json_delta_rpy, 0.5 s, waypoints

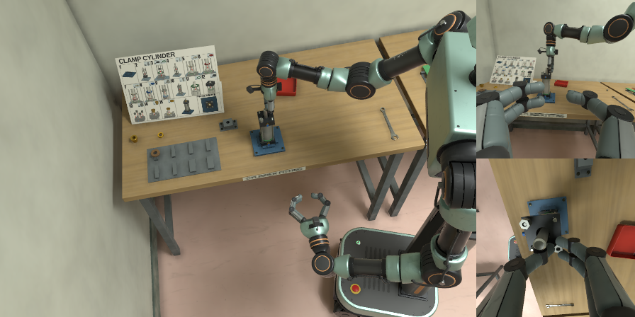R 605 -278 1044, 0 0 -100, 29 -96 0, 2, tips 0 -10 146, 12 8 146, -12 10 147. L 422 95 1080, 37 -92 11, -93 -37 0, 29, tips 0 24 129, 12 -23 131, -12 -23 131. Base. Camera 395 754 2317, 19 -52 -84, -97 -21 -9

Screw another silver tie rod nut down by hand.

{"right": {"position": {"x": -0.3, "y": -0.5, "z": -0.2}, "rotation": {"roll": -0.1, "pitch": -0.1, "yaw": -1.0}, "grip": 0.10, "thumb": {"thumb_x": 0.0, "thumb_y": -6.5, "thumb_z": -0.6}, "index": {"index_x": 0.0, "index_y": 7.0, "index_z": -0.1}, "middle": {"middle_x": 0.0, "middle_y": 5.2, "middle_z": 0.0}}, "left": {"position": {"x": 0.0, "y": -0.3, "z": 0.0}, "thumb": {"thumb_x": 0.0, "thumb_y": 0.1, "thumb_z": 0.0}, "index": {"index_x": 0.0, "index_y": 0.6, "index_z": 0.2}, "middle": {"middle_x": 0.0, "middle_y": 0.1, "middle_z": -0.4}}, "base": {"forward": -0.1, "left": 0.0, "turn_left": 0.0}}
